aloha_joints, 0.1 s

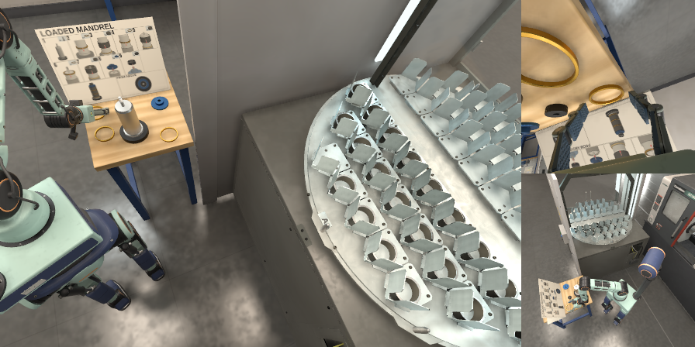R joints 40 58 1 123 0 -45 -1, 461 -346 28, 55 -44 -71, 63 78 0, 90. Torso joints 438. Base. Camera -497 -198 1032, 24 -41 -88, -70 -70 14
[0.692, 1.007, 0.016, 2.139, 0.004, -0.787, -0.016, 0.65, 0.438, 0.000, 0.000, 0.000]

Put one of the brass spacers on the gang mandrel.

[0.692, 1.013, 0.015, 2.137, 0.004, -0.791, -0.016, 0.65, 0.438, 0.000, 0.000, 0.000]
